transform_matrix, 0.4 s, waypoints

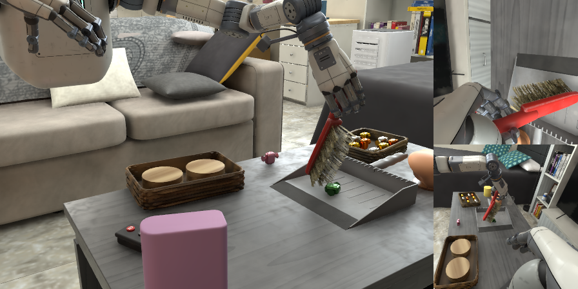R 370 -53 362, -36 31 -88, 56 83 6, 96, tips 15 -12 123, 21 106 124, 4 106 125, -13 107 122, -28 104 102. L 489 474 214, -12 65 -75, -79 39 47, 16, tips 20 -36 123, 24 -70 125, 4 -64 122, -12 -79 122, -28 -81 109. Camera 1114 -206 427, -81 48 -32, 51 86 -1
right matrix: -0.751 0.557 -0.356 0.370 0.469 0.828 0.306 -0.053 0.465 0.063 -0.883 0.362; gripper: 0.096; thumb: 0.015 -0.012 0.123; index: 0.021 0.106 0.124; middle: 0.004 0.106 0.125; ring: -0.013 0.107 0.122; little: -0.028 0.104 0.102
left matrix: -0.600 -0.791 -0.122 0.489 -0.651 0.395 0.648 0.474 -0.465 0.468 -0.752 0.214; gripper: 0.016; thumb: 0.020 -0.036 0.123; index: 0.024 -0.070 0.125; middle: 0.004 -0.064 0.122; ring: -0.012 -0.079 0.122; little: -0.028 -0.081 0.109

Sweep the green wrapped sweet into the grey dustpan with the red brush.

left matrix: -0.600 -0.791 -0.118 0.491 -0.647 0.393 0.653 0.497 -0.470 0.469 -0.748 0.229; gripper: 0.001; thumb: 0.021 -0.061 0.111; index: 0.023 -0.057 0.121; middle: 0.004 -0.054 0.118; little: -0.027 -0.082 0.109
